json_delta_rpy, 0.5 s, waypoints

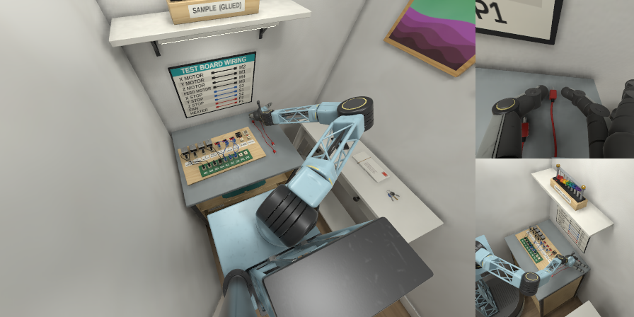R 860 -321 41, 82 -13 -56, -6 -99 14, 24, tips 0 -25 176, 30 125 157, 0 23 178, -30 123 158. Base. Camera 4 177 904, 50 -20 -84, -37 -93 0

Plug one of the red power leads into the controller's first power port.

{"arm": {"position": {"x": -0.8, "y": -3.3, "z": -17.8}, "rotation": {"roll": -0.1, "pitch": -0.2, "yaw": -0.2}, "grip": 0.14, "thumb": {"thumb_x": 0.0, "thumb_y": 1.6, "thumb_z": 0.0}, "index": {"index_x": 0.0, "index_y": -1.0, "index_z": 0.0}, "middle": {"middle_x": 0.0, "middle_y": -1.3, "middle_z": -0.1}, "ring": {"ring_x": 0.0, "ring_y": 1.8, "ring_z": -1.8}}, "base": {"forward": 0.1, "left": -0.1, "turn_left": 0.0}}
